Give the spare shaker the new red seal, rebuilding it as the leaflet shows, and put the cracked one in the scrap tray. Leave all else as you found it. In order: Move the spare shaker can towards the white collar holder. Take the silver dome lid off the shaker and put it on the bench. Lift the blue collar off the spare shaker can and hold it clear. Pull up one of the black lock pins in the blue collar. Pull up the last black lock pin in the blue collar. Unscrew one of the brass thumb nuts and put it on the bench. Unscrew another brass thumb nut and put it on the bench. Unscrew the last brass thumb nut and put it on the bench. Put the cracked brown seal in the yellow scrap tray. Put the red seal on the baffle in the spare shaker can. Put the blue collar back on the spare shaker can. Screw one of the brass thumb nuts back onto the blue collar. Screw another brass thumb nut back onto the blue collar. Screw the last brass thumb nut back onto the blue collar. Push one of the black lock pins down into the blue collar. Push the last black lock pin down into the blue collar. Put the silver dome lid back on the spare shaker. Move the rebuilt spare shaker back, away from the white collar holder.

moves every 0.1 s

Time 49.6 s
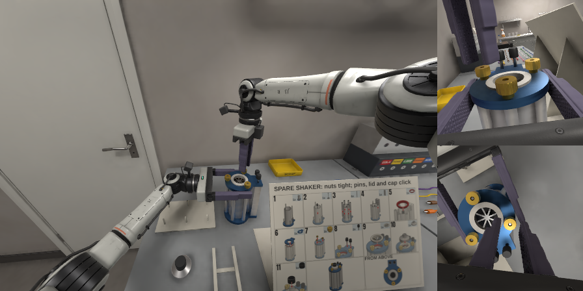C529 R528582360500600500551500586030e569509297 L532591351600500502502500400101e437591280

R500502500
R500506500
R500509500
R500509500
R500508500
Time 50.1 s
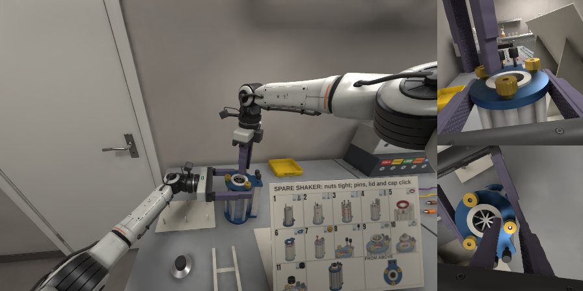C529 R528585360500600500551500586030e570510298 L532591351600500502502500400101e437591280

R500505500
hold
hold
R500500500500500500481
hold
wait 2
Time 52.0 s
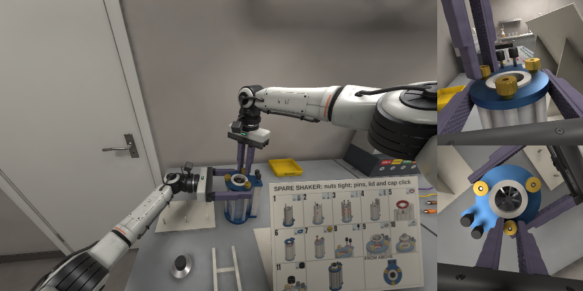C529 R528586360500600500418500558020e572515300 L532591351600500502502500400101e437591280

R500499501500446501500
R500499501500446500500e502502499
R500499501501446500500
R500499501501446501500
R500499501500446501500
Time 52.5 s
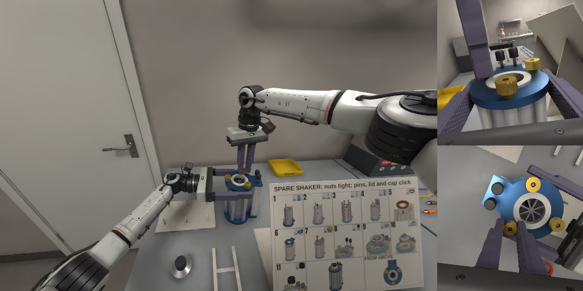C529 R528586360500600499409500458020e574518301 L532591351600500502502500400101e437591280

R500499501500446501500
R500499501500446501500
R500499501500446501500
R500499501500446501500
R500499500500446501500e502501500
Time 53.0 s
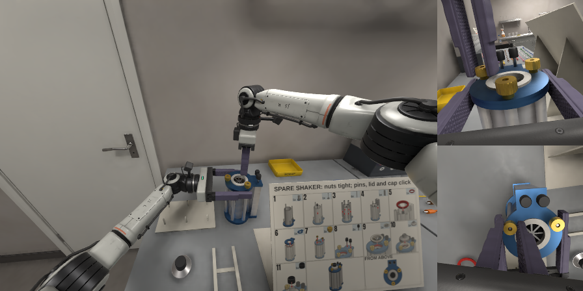C529 R528586360500600499490500400020e574521301 L532591351600500502502500400101e437591280

R500499500500446501500
R500499501500446501500
R500499501500446501500
R500499500500446500500
R500499500501446500500
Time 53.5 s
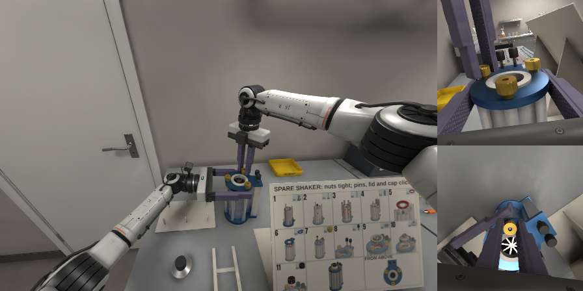C529 R528586360500600499581500441020e575522302 L532591351600500502502500400101e437591280

R500499500501445500500
R500499500500445500500
R500499500500450500514
R500499500500469501509
hold
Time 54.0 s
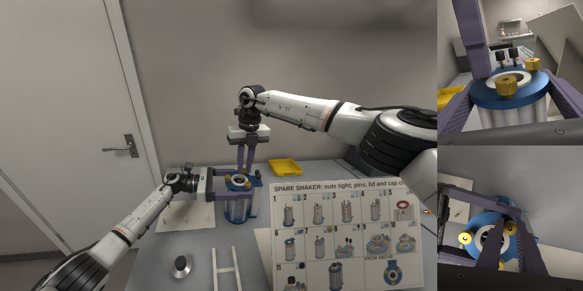C529 R528586360500600500598500518020e576524302 L532591351600500502502500400101e437591280

R500499500500499500500
hold
hold
R500501500500504500500
R500501500500523500500e500496499
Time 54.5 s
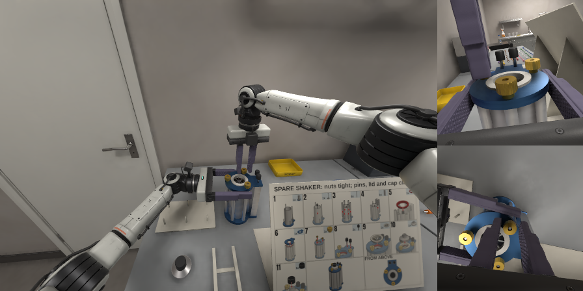C529 R528586360500600500599500510029e575524302 L532591351600500502502500400101e437591280

R500500500500544500500
R500499500500552500500
R500500500500554500500
R500501500500554500500
R499500500500554500500
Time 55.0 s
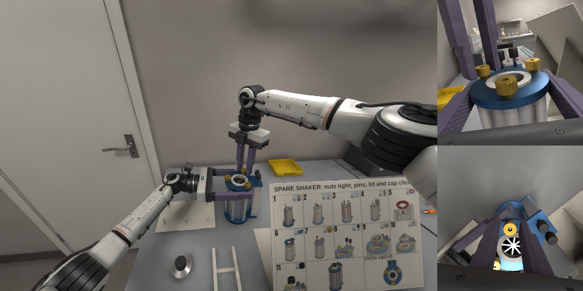C529 R529586360500600500562500422029e575522302 L532591351600500502502500400101e437591280

R499500500500554500500e499495498
R500500500500554500500
R500499500500554500500
R500500500500554500500
R500500500500554501500
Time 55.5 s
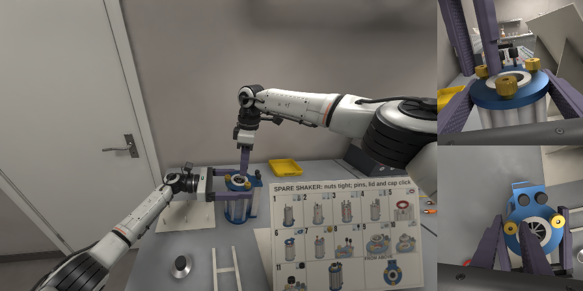C529 R528586360500600500463500407029e574520301 L532591351600500502502500400101e437591280

R500500500500554500500
R501500500500554500500e499493498
R500500500500554500500
R500500500500554500500
R500500500500554500500
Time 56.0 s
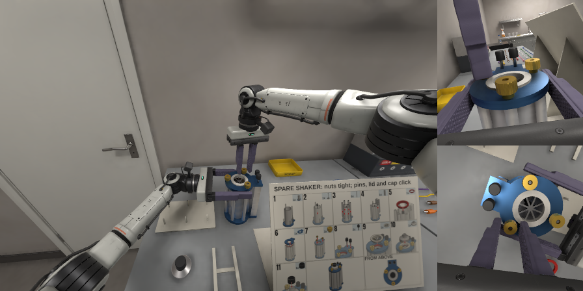C529 R528586360500600500401500485029e574518300 L532591351600500502502500400101e437591280

R500499500500554500500
R500499500500554500500
R500500500500554500500
R500501500499554500500e495493498
R500500500499554500500
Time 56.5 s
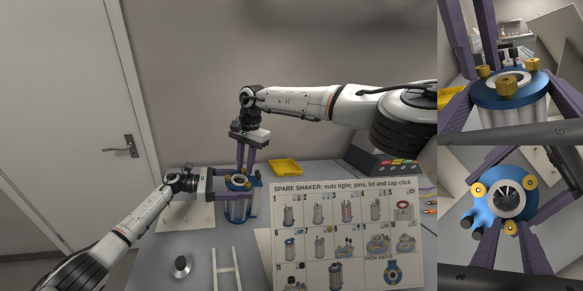C529 R529586361499600499437500578029e572515300 L532591351600500502502500400101e437591280

R499499500500554500500
R500500499500554499500
R500500500500554499500
R500500501500554500500
R500500500500550500500
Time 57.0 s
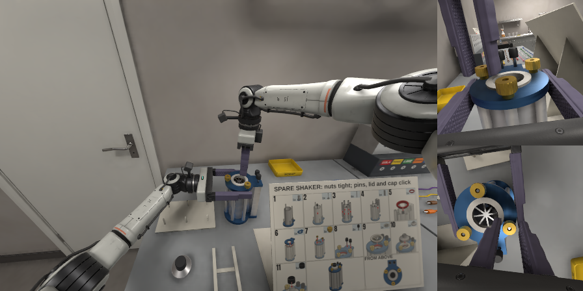C529 R528586361500600500535500594029e571512299 L532591351600500502502500400101e437591280

R500500499500531500500
hold
hold
R500500500499500500500
hold
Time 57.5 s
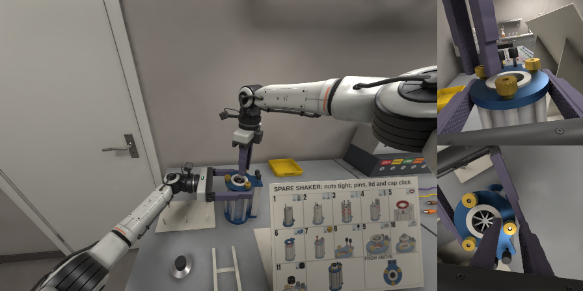C529 R528586360500600499551501586029e570511298 L532591351600500502502500400101e437591280

R500500500500500500500
hold
R501500500500500500484
hold
hold
hold
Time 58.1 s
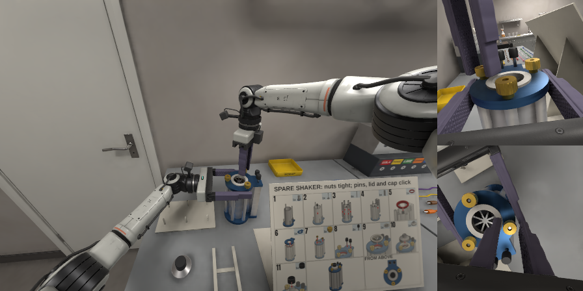C529 R528586360500600499551501586021e570511298 L532591351600500502502500400101e437591280

hold
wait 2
R500501500500500500490
R500501500500496500500
R500500500500477500500
R500500500500456500500
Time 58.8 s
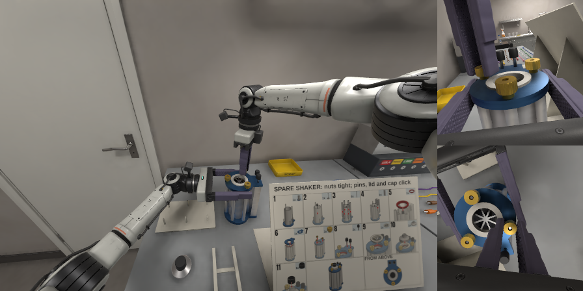C529 R528586360500600499538501593020e570512299 L532591351600500502502500400101e437591280

R500500500501447500500
R500500500500446501500
R500500500500446501500
R500500500500446501500e503503501
R500500500500446500500
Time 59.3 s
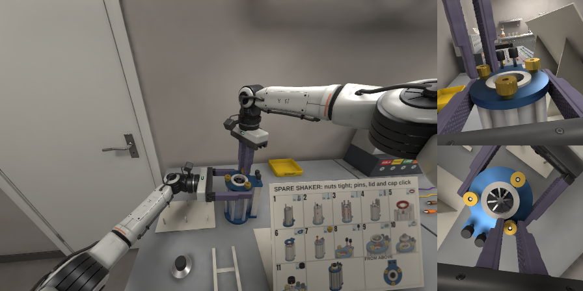C529 R528586360500600499440500580020e572515300 L532591351600500502502500400101e437591280

R500500500501446500500
R500500500500446501500
R500500500500446501500
R500500500500446501500
R500500500500446501500
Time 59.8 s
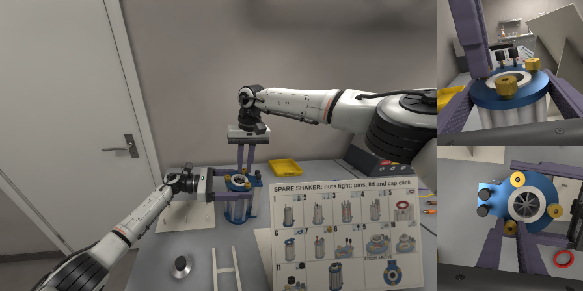C529 R528586360500600499401500488020e573518301 L532591351600500502502500400101e437591280

R500500500500446501500
R500500500500446501500
R500500500500446501500
R500500500500446501500e502501500
R500500500500446501500
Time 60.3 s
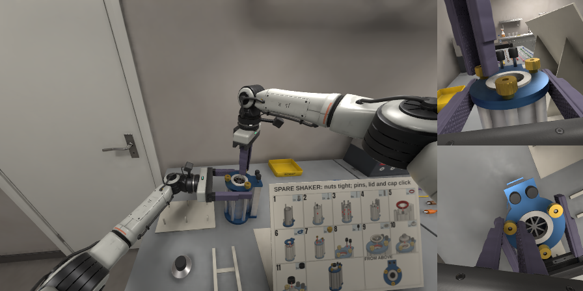C529 R528586360500600500460500408020e574520301 L532592351600500502502500400101e437591280

R501500500500446501500
R501500500500446500500
R500500500500446500500
R500500501500446500500
R500500501500446500500
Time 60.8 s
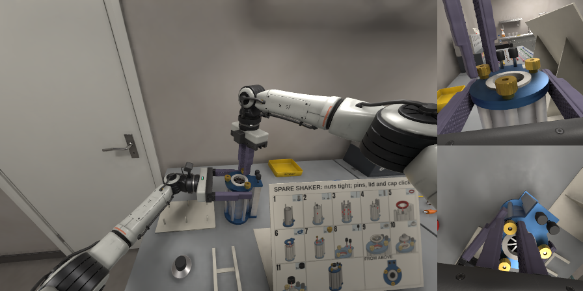C529 R528586360500600500559500420020e575522302 L532592351600500502502500400101e437591280

R501500500500446500500
R501500500500446500500
R500500501500446500500
R500500501500450501515
R500500501500469501509
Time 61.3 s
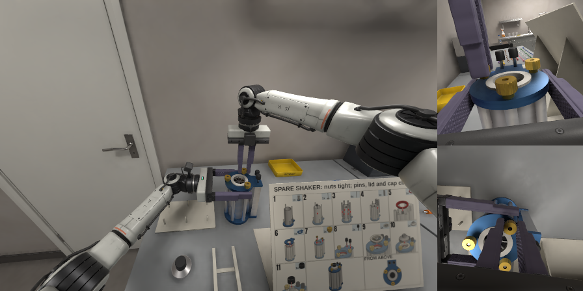C529 R528586360500600499600500508020e575524302 L532592351600500502502500400101e438591280

R500500501500489500500
hold
R500500499500504500500e501495498
R500500499500524500500
R500500500500544500500
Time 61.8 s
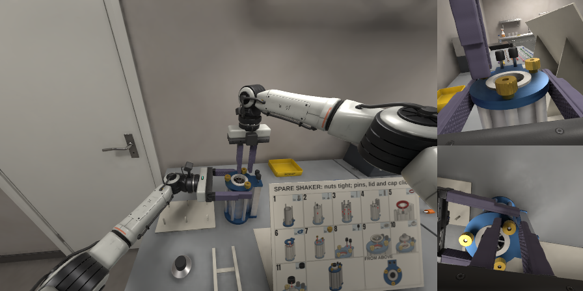C529 R529586360500600499600500502029e575523302 L532591351600500502502500400101e437591280

R499500500500552500500
R499500500500554500500
R500500500500554500500
R500500500500554500500
R500500500500554500500
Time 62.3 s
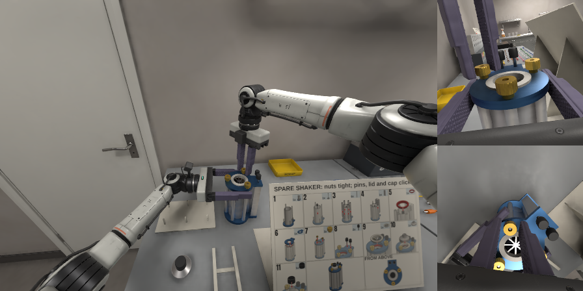C529 R529586360500600500554500416029e575522302 L532591351600500502502500400101e437591280

R500500500500554500500
R500500500500554500500
R500499500500554500500e499493498
R500500500500554500500
R500500500500554500500
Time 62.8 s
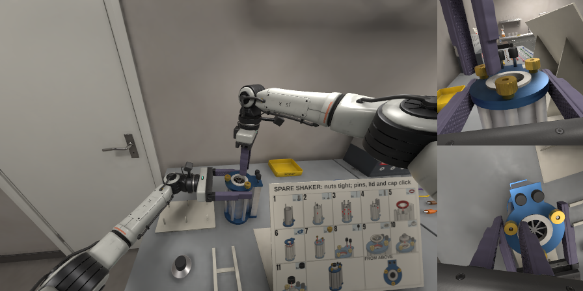C529 R529586361500600500454500411029e574519301 L532591351600500502502500400101e437591280

R500500500500554500500
R500500500500554500500
R499500500500554500500
R500500500500554500500
R500500500500554500500e498493498
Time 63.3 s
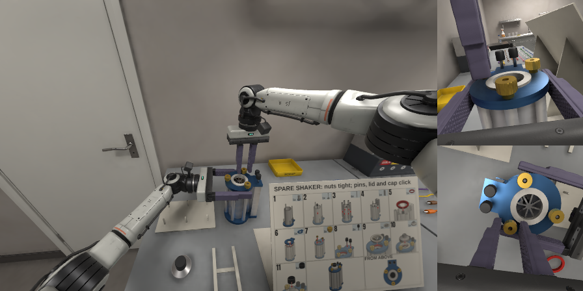C529 R528586360500600500400500495029e574518300 L532591351600500502502500400101e437591280

R501499500500554500500
R500499500500554500500
R500500500499554500500
R500500500499554500500
R500500500500554500500
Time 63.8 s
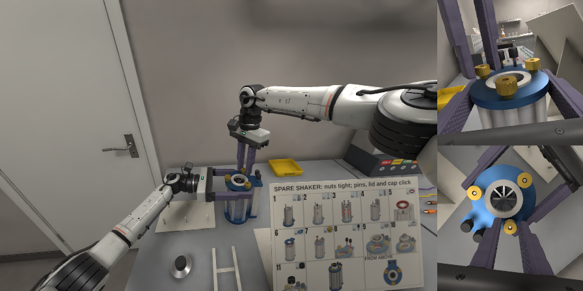C529 R529586360499600499446500584029e573515300 L532591351600500502502500400101e437591280

R500500500500554499500
R499500499499554500500e494492497
R500500500500554500500
R500500500500550500500
R500500500500531500500
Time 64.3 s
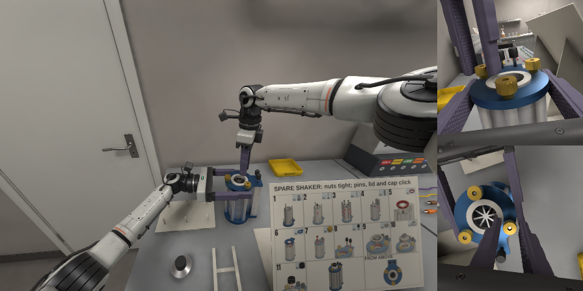C529 R528586360499600500543500590029e570511298 L532591351600500502502500400101e437591280

R500500500500511500500
hold
hold
R500500500500499500484
hold
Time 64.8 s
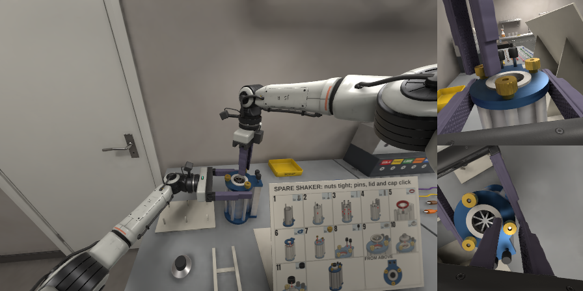C529 R528586360499600500551500586029e570511298 L532591351600500502502500400101e437591280

hold
hold
hold
hold
R500500500500496500490
R500500500500477500500
